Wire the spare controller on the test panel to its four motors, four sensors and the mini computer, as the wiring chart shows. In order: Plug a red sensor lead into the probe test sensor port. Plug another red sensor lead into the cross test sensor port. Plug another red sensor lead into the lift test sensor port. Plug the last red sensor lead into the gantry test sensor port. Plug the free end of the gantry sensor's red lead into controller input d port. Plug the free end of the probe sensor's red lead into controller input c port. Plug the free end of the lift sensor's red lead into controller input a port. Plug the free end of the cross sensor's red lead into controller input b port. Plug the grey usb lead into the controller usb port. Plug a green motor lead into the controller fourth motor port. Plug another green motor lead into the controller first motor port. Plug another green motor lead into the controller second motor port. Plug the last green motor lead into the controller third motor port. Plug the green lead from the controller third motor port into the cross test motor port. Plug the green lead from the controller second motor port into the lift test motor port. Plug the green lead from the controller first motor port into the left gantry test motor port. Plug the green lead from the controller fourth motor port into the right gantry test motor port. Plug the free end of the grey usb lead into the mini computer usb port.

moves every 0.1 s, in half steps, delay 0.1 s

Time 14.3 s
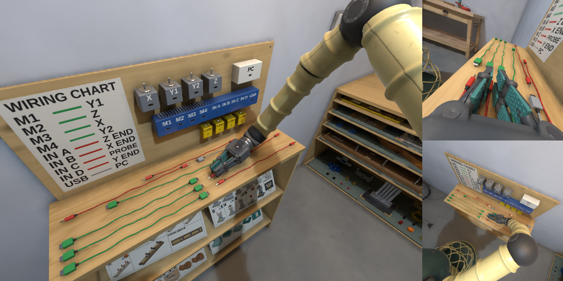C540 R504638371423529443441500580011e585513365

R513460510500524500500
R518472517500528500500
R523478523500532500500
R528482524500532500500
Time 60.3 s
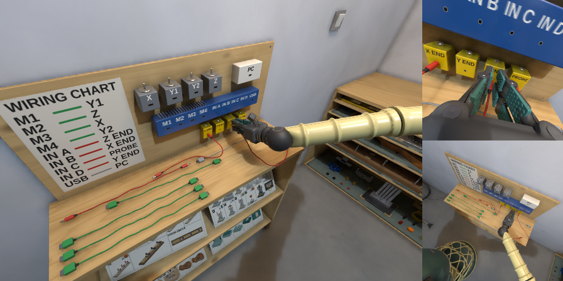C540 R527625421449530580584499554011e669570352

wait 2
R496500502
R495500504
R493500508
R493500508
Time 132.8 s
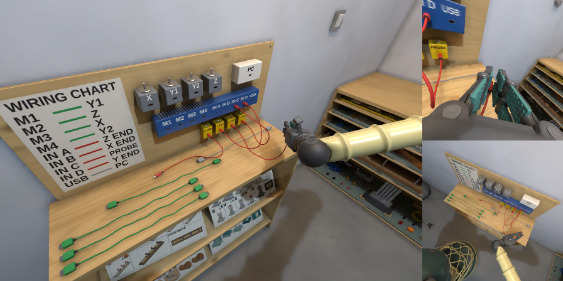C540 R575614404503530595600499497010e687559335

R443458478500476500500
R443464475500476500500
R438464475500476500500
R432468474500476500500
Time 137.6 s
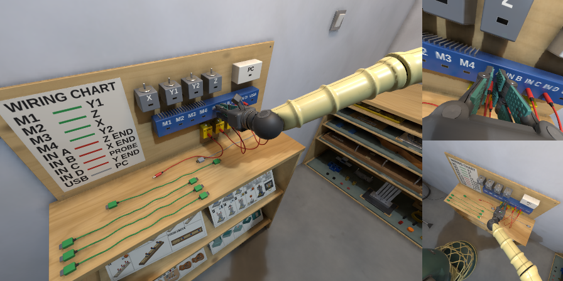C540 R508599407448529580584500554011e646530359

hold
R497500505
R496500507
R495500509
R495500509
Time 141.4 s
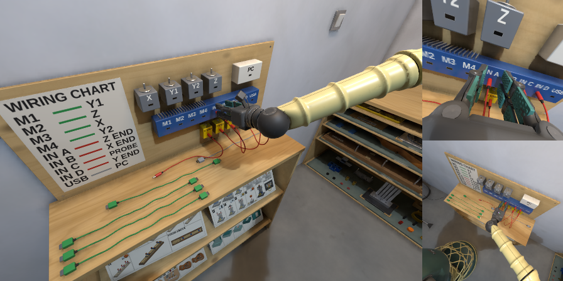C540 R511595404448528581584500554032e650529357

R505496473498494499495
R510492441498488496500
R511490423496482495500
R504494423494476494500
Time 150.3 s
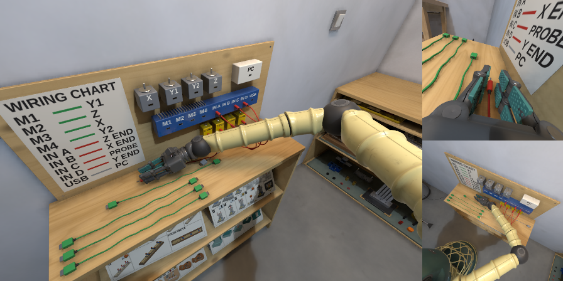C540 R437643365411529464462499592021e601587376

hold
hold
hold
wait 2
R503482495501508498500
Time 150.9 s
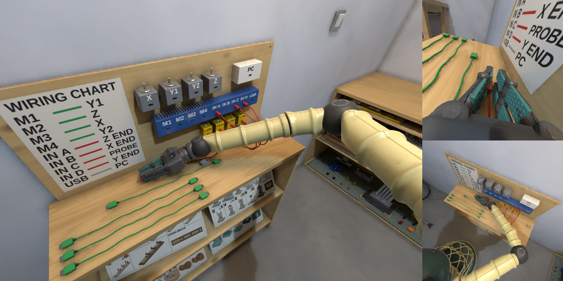C540 R437643365411529464462499592011e601587376

R506464490501518498500
R508448486501526498500
R514444485501530498500
R528440489500532500500
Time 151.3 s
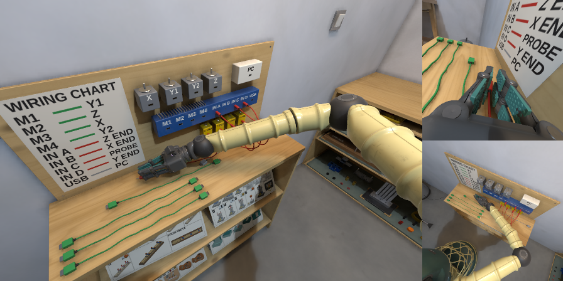C540 R439633363407530480479499598011e607578377

R544440493500532500500
R557440501502534501500
R566444507500534500500
R570446511500532500500e565452485
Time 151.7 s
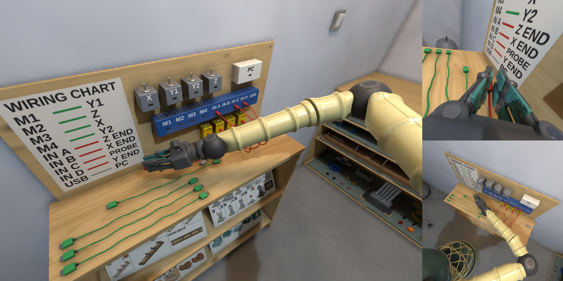C540 R451620363405530505505499600011e620568375

R572450515500532500500
R571454517500532500500
R570456518501532498500
R569456525501530498500
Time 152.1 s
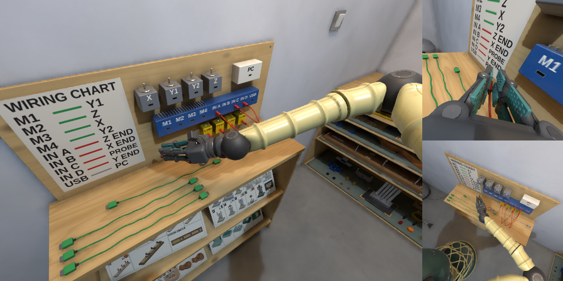C540 R465611365408530525526499597011e634560370

R569458529500530500500
R572458531500530500500
R576458533500532500500
R578462537500532500500
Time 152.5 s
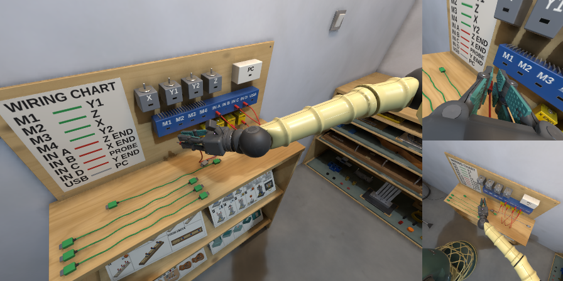C540 R484601372417530548550499587011e647556364

R577466539501530498500
R578476541501530498500
R576486545500530500500
R573494550500528500500
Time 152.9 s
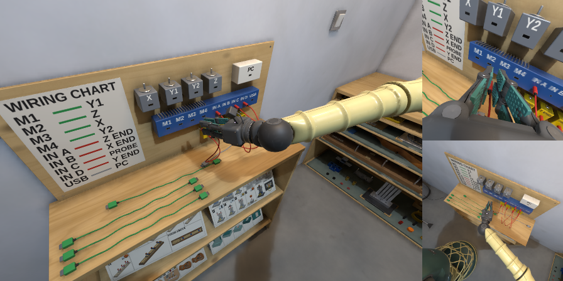C540 R499596380428530563566499575011e659555358

R570500555500526500500
R567502563500524500500
R562504567500522500500
R551510567500520500500
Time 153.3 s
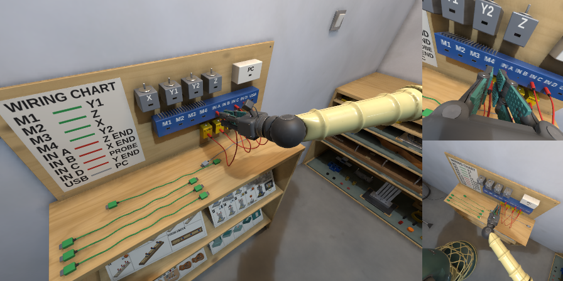C540 R515596392441530575578499562011e668558352

R537516564503518499500
R519516553503514499500
R506514541502510501500
R499508521
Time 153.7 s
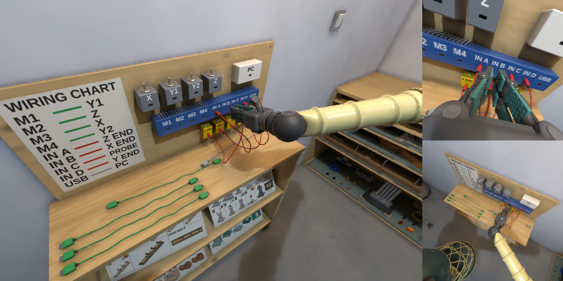C540 R522599406451529582585499552011e668559352

hold
R498500499
hold
hold
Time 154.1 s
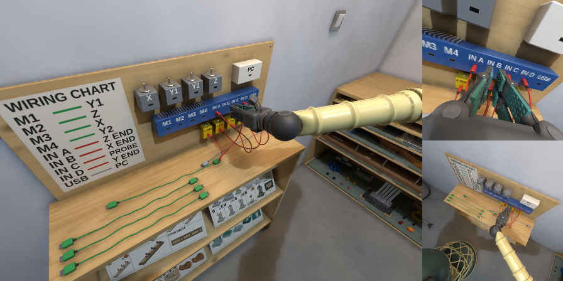C540 R522600407451529582586499551011e668559352

hold
R496498502
R495498509
R493498512500502500500
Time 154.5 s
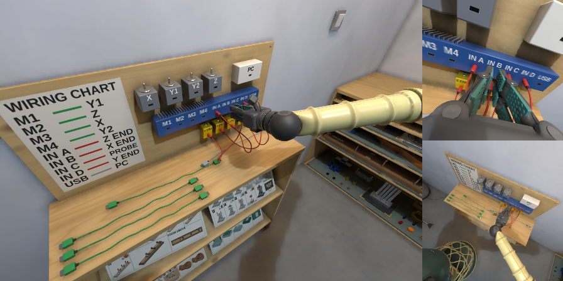C540 R522599407451529582586499551011e667559353

R492498514
R491498515
R492498514
R494500510
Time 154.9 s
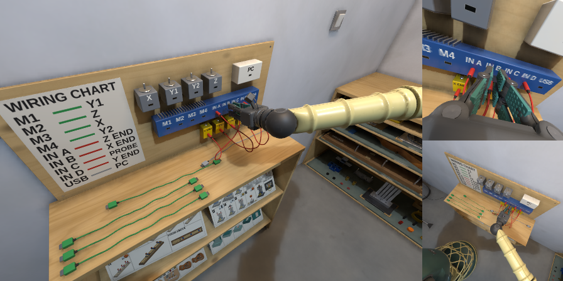C540 R520599411452529583586499551011e665558354

R495500509
hold
hold
hold
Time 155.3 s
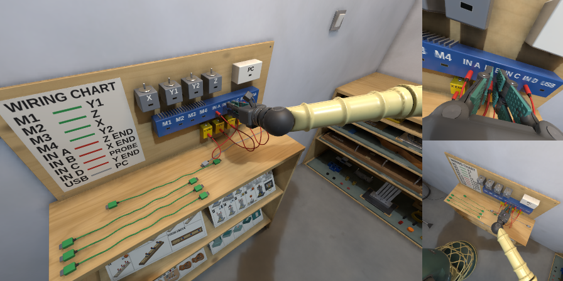C540 R519599413452529583586499551011e664558355

hold
hold
hold
R497498498501502503500
R498498496
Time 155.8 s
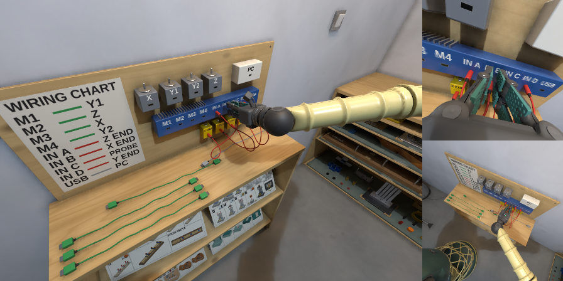C540 R519599412452528583587500550011e664558355

hold
hold
hold
hold
R497500501
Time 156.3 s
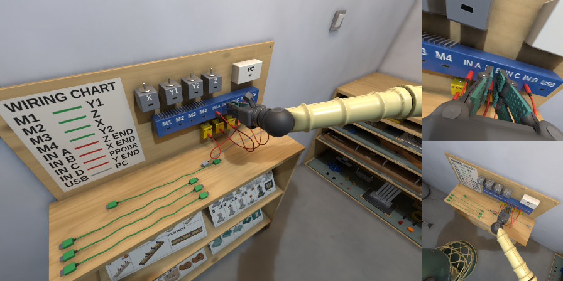C540 R519599412452528583587500550011e664558355

R496500502
R496500502
R496500502
R495500504
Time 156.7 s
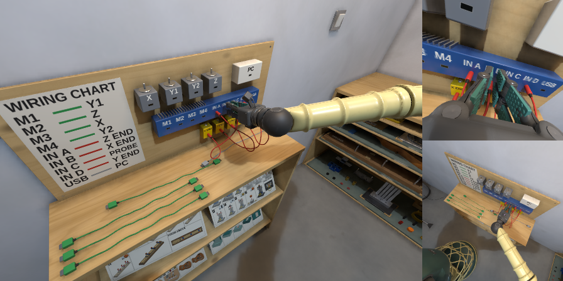C540 R519599413452528583587500550011e664558355

R495500504
R495502504
R498502503
hold
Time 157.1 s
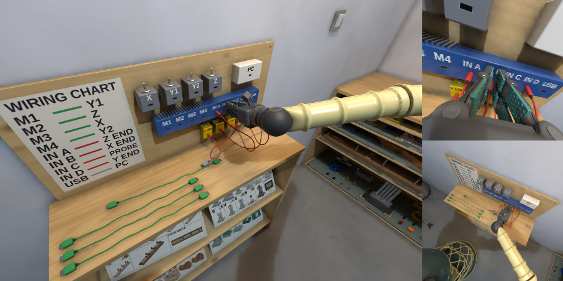C540 R518599413452528583587500550011e663558356

hold
R497500505
R496500507
R495500509
R495500509
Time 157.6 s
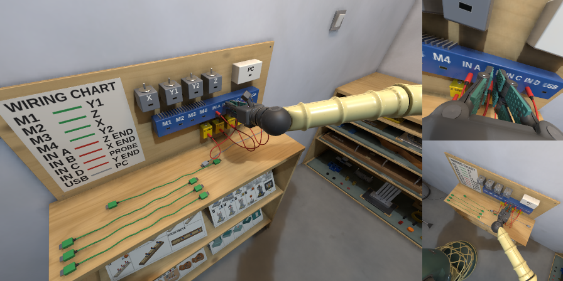C540 R518599414452528583587500550011e663558356

R494500510
R493500512
R492500514
R491502515
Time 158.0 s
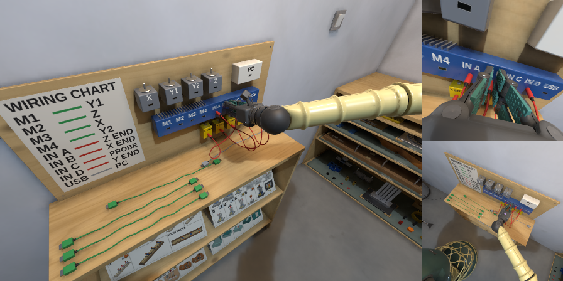C540 R517599415452529583587500550011e662557356

R491502515
R492502514
R491502515
hold
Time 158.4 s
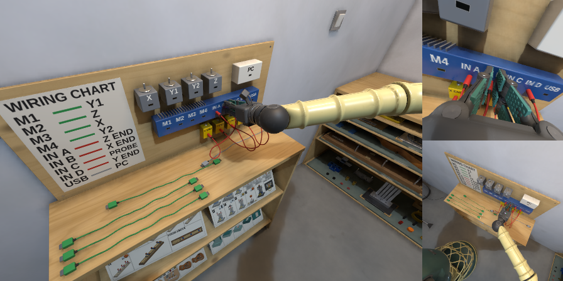C540 R517599415452530583587500550011e661557357

hold
R493502517502498504500
R493502517504494505500
hold
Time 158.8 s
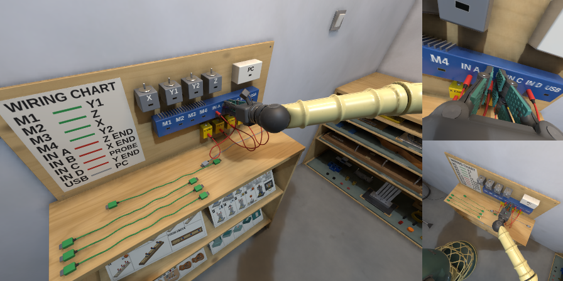C540 R517599415449529581585501553011e663557356

hold
hold
R492502514
R494502510
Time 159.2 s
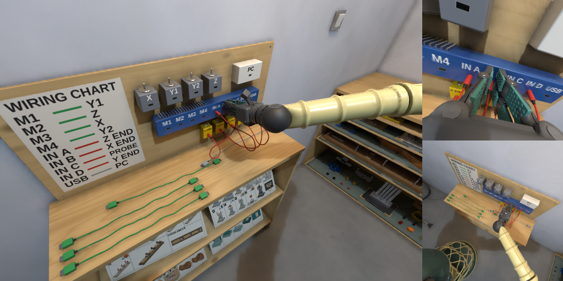C540 R517599415450529581585500553010e663557356

R496502507
R498502503
R500502500
hold
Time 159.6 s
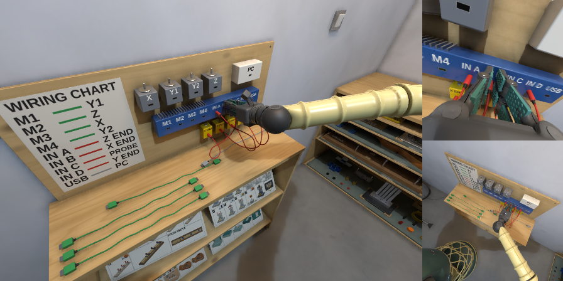C540 R517599415449527582585501553011e663558355

R500500500
hold
hold
R500500500500500500521
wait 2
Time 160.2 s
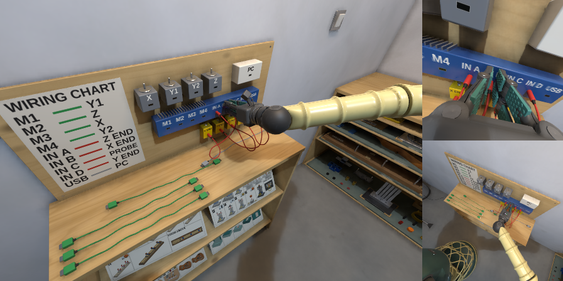C540 R517599415449527582585501553025e664558355

R499500497
hold
hold
R499496497
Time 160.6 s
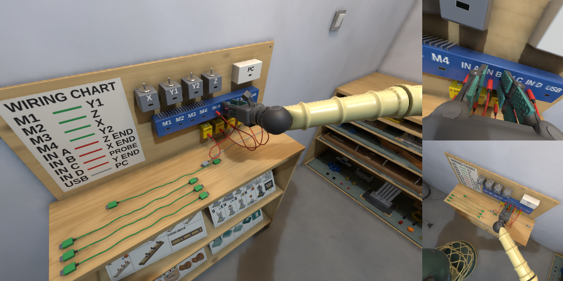C540 R518600415449527582585501553032e664558355

R504494493
R507490488
R509488485
R509486485
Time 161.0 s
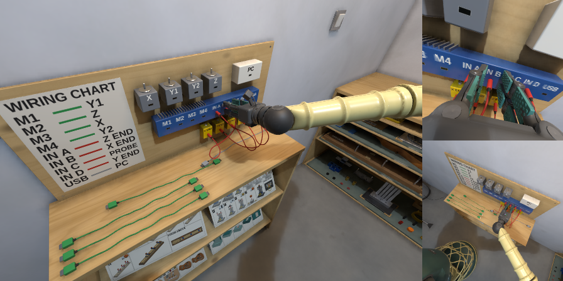C540 R519597413449527582585501553032e665558354

R509486485
R506488485
R504490489
R501494494
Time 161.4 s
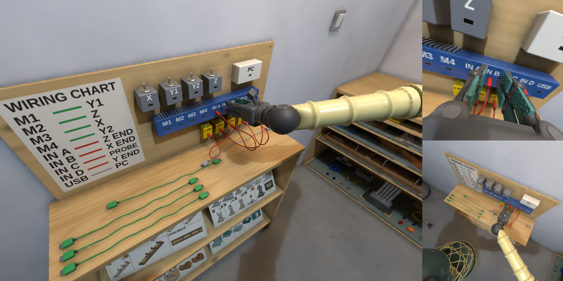C540 R521595410449527582585501553032e668558352

hold
hold
R524496479498502496504
R551492461494502494500
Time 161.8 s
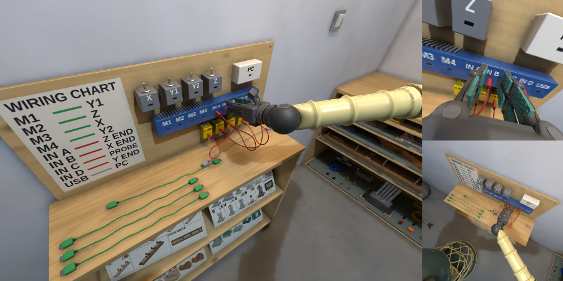C540 R524595407450529582585500552036e670558351

R571488451491504492500
R572488457487506490500
R560492482483512490500
R549498511481520493500
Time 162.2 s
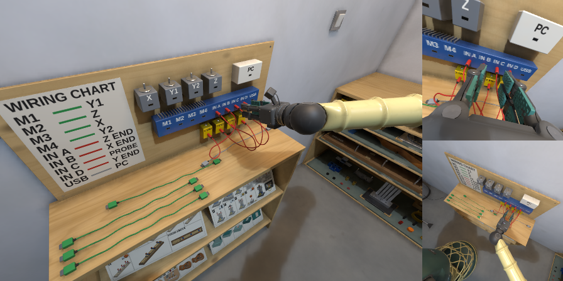C540 R538593401458541581589500546036e681560341

R546502528480524495500
R551504532480526495500
R554504534480526495500
R556504535478528494500
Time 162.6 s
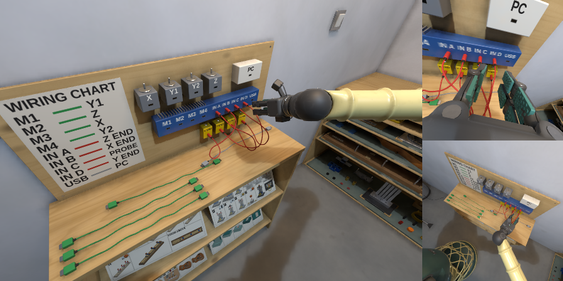C540 R548594407472552581595503531036e683560339

R557506536478528494500
R556506538480526495500
R557506536480526495500
R554506534480528495500
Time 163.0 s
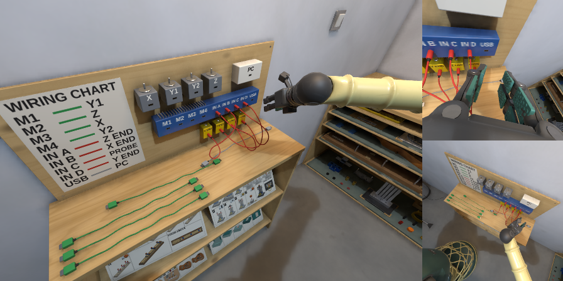C540 R561595415489566575599503511036e683559339

R549508531480528495500
R544508528480528495500
R539508525480528498500
R532510524481526500500e484498516
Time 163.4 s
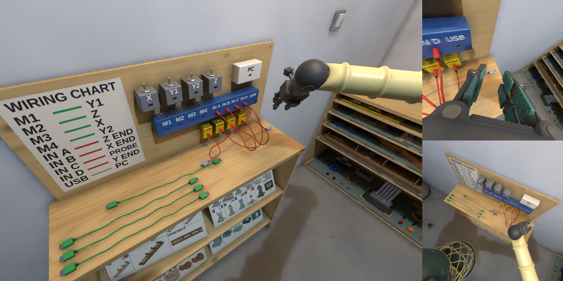C540 R572597421505576564600501490036e681556341

R525516524482526503500e484498516
R522524525483528506500
R519526527484528507500
R519528527483528509500
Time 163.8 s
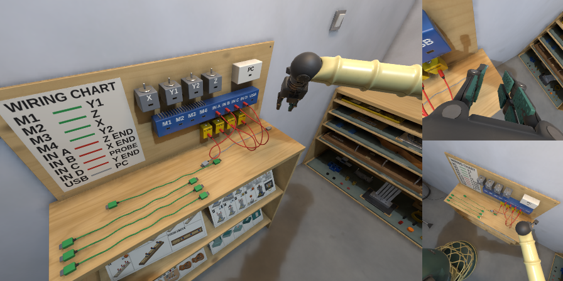C540 R578603428514586550595503468036e677555344

R514534531483528509500
R510538534484528507500
R507540535483528506500
R503542534482526508500
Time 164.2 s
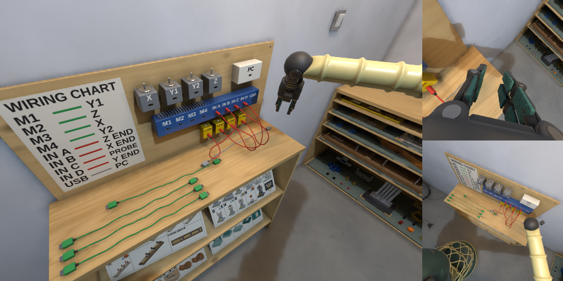C540 R580612435518592534585503448036e671554349

R498546534483526509500
R494550534486528508500
R491550532486528508500
R490552529486528508500
